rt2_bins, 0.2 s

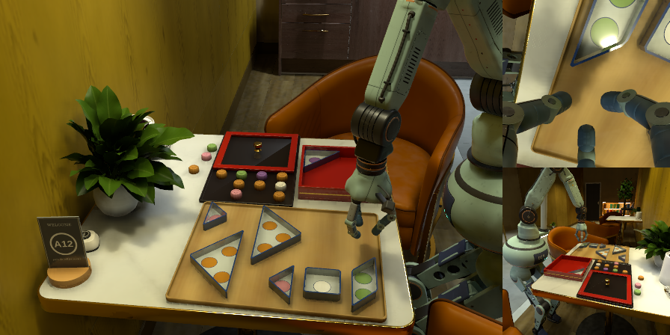R 234 290 842, 0 -1 -100, 100 0 0, 32, tips 0 -24 147, 21 12 146, -21 12 146. Base. Camera 184 1243 1538, 26 -82 -50, -96 -29 -2

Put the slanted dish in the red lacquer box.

0 116 160 129 128 128 140 196 128 128 128 128 128 128 128 128 128 128 128 128
